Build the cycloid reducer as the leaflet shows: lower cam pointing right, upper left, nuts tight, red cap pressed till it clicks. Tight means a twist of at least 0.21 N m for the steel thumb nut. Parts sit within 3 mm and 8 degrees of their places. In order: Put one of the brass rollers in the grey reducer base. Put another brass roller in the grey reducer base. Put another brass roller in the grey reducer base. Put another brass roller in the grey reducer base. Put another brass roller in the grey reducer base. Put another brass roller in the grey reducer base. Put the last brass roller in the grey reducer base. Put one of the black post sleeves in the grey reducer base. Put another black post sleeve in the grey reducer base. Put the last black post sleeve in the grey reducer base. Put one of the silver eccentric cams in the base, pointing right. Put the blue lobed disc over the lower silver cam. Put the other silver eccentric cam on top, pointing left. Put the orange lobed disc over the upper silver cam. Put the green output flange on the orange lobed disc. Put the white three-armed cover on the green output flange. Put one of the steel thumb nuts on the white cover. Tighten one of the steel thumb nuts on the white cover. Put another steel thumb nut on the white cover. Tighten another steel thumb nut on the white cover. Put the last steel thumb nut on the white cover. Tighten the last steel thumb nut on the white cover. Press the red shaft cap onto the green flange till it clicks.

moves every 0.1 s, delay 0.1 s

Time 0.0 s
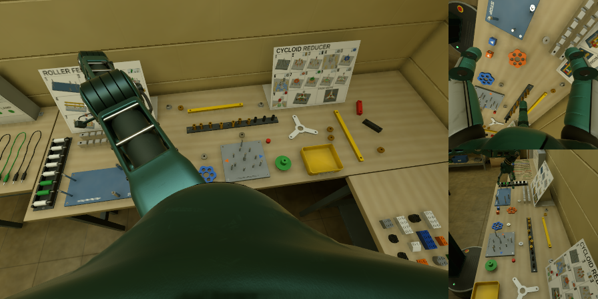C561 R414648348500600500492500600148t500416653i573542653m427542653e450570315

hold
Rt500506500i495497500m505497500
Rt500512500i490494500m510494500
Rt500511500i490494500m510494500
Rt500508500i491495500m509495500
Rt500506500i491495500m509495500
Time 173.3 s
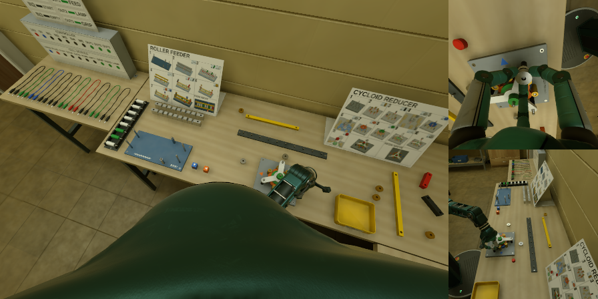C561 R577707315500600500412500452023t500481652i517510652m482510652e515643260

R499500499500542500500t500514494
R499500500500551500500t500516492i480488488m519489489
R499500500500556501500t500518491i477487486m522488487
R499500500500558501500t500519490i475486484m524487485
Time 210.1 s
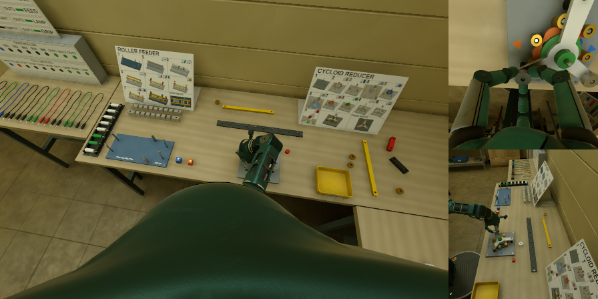C561 R528707345500600499575499434022t500481651i516509651m483510652e515639276

R500498498501556500500t500510496i487493494m514491493
R499498498501553500500t500499500i499500500m500500501
R499498499501533500500t500499500i501500500m499500500
R499499499501494500500t500499499i501501499m499501499
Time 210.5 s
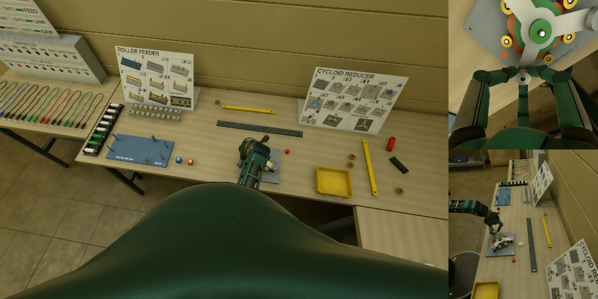C561 R528707345500600499508500400025t500479652i517510652m481511653e508643267

R499500499500463499500t500499499i501500499m499501499
R500500500500449499500t500498499i502501499m497502499
R501500501500444500500t500493500i508504500m493504500
R501500501500443501500t500492501i508505501
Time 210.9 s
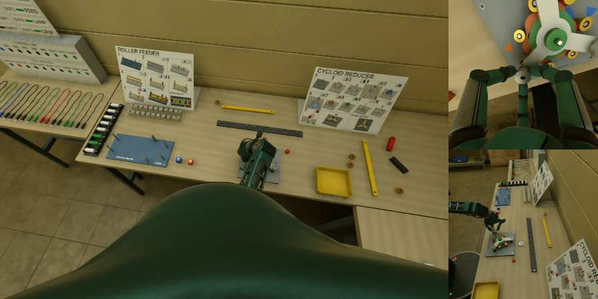C561 R528707345501600500556499417030t500476651i520511651m479512652e510642270

R500500501500443500500t500495501i505503501
R500499501499443500500
R500499500499443500500
R501499500499443500500
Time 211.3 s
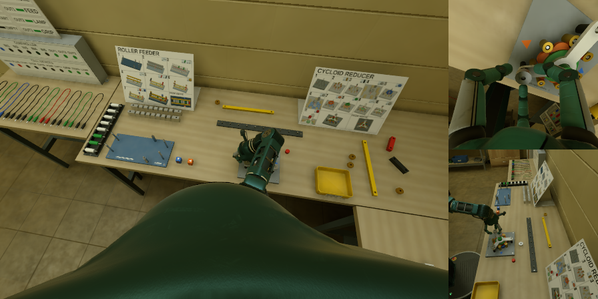C561 R528707346501600500599499487044t500470652i526515652m474515652e517636283

R500500500499443500500
R500500501499443500500
R500500500499443500500
R500499500499443500500
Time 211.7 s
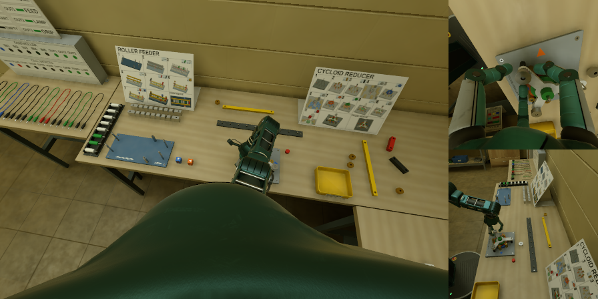C561 R528707345500600500576500565044t500470652i526515652m474515652e520625298

R499499500500443499500
R499499501500443499500
R499500500500442499500
R499500500500442499500
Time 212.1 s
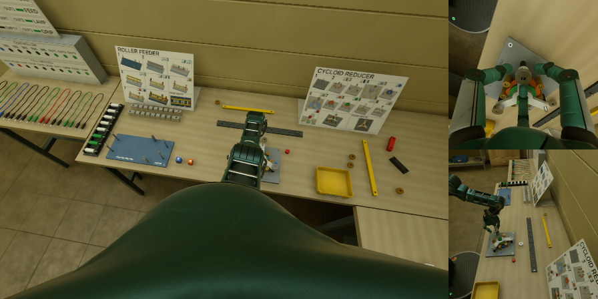C561 R528707345500600500503500600044t500470652i526515652m474515652e516620305

R499500499500443499500
R500500500500443499500
R500500500500443499500
R500501500500443500500
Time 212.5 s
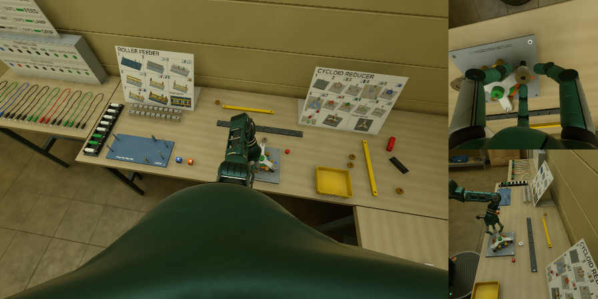C561 R528707345500600500428500569044t500470652i526515652m474515652e508629297

R500501500500443500500
R499500499501443500500
R499500499501443500500t500502500i498499500m502499500
R500500499501443500500t500508500i493496500m507496500
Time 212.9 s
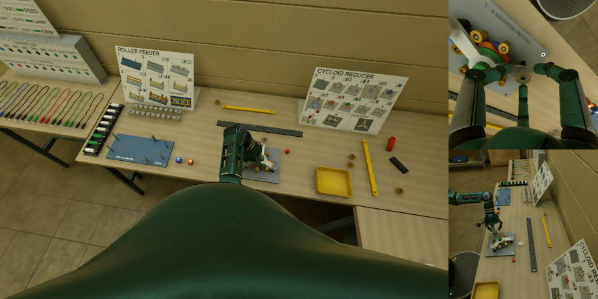C561 R528707345500600499400499493044t500470652i526515652m474515652e504638282

R500500500501444500500t500511500i490494500m510494500
R500500500501446500500t500501500i499499500m501499500
R500500500502450500500t500509497i488493495m512493495
R501500501502467500500t500519490i476486485m524486485
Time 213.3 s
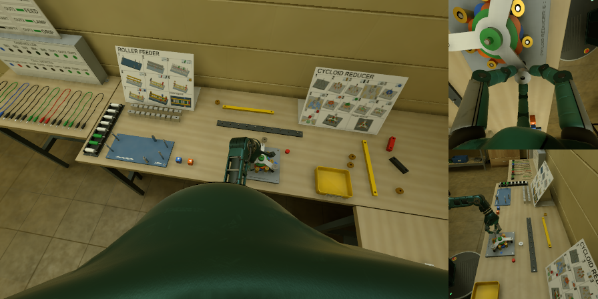C561 R528707345500600499436499423029t500477652i519511652m480511652e504643269

R501500501501486500500t500530483i465480474m534480474
Rt500525487i471483480m529483480
Rt500519491i476486485m524486485
R500499500500502500500
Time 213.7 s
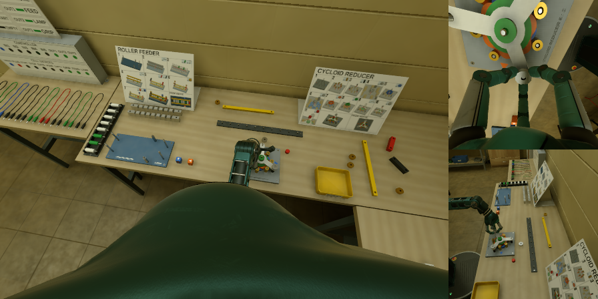C561 R528707346501600500454500411022t500480651i517510651m483510651e505643266

R500499500500517500500
R500500500500536501500
R499500500500548501500
R499500500500554500500t500521489i474485483m526485483
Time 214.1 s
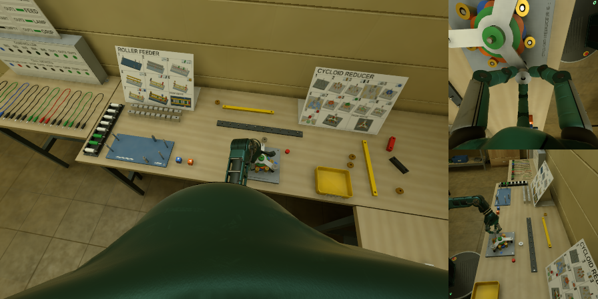C561 R528707345500600500427500432023t500480651i517510651m483510651e504643268

R499500500500556499500t500524487i471484480m529484480
R499500500500557500500t500526485i468482476m532482476
R500500500499558500500t500527484i467481474m533481475
R500500500499558501500
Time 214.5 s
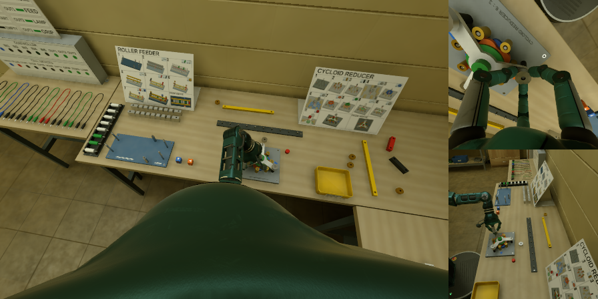C561 R528707345500600501400500507022t500480651i516509651m484510651e504639280

R499499500499557501500
R500499500499557501500
R500499500499557501500
R500499500500558500500
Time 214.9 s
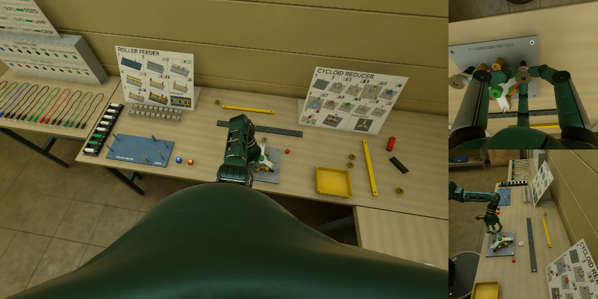C561 R528707345500600501438500579022t500480651i517510651m484509651e507630295

R500499500500558501500
R500499500500558501500
R500499501500558502500
R500499501500557502500
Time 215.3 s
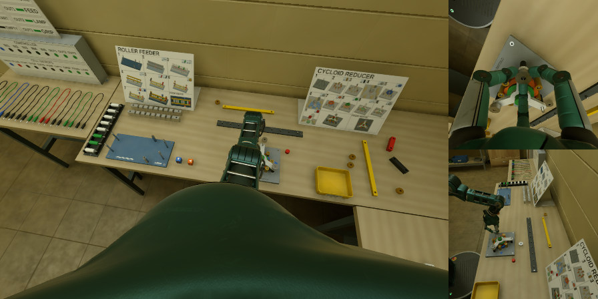C561 R528707345502600500517499599022t500480651i516510651m484509651e515621305

R500499500500557501500
R500499500501558501500
R500499500501558501500
R501499500501558501500
